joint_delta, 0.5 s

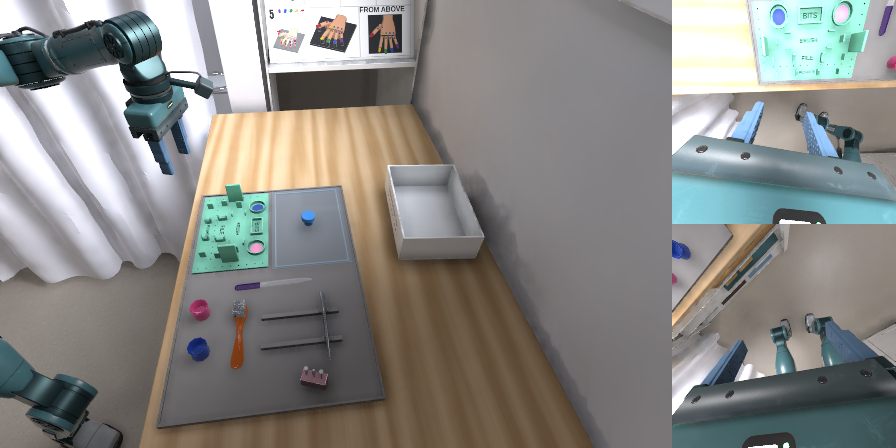R joints 87 5 -77 89 -93 102 -96, 413 54 177, 0 0 -100, 0 -100 0, 110. L joints 37 77 -21 95 81 -107 20, 397 497 157, 0 0 -100, 17 -99 0, 55. Torso joints 355. Base. Camera 854 51 565, -21 66 -72, 95 31 1

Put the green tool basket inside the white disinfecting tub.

L582375440258347544473463
